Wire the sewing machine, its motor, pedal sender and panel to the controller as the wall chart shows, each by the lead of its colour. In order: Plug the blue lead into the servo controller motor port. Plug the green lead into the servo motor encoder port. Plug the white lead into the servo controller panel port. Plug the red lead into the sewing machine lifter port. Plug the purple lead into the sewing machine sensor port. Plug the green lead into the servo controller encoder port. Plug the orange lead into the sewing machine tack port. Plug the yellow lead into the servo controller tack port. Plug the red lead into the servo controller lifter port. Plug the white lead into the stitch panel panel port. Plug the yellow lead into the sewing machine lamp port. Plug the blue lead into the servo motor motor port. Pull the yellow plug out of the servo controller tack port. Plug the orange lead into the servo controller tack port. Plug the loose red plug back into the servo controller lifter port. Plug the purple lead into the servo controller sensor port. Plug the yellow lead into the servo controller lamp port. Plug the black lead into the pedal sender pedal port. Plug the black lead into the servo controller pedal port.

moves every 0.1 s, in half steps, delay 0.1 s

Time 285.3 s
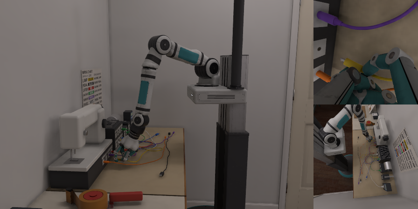C509 R450634611457590504566534432022t500524614i507496631m484482581r494506631l472492647e502480624

hold
R492496503496500500500
R483494503491498500500
R479494504488498501500
R480494504488498501500
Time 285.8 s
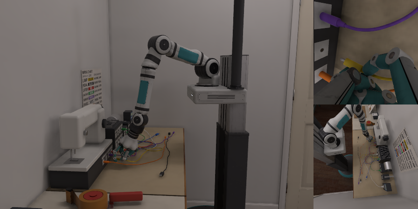C509 R448634611457590501566532432022t500524613i507496631m484482582r494506631l472492647e501480626

R479494504488498501500
R479494504488498501500
hold
R498498504
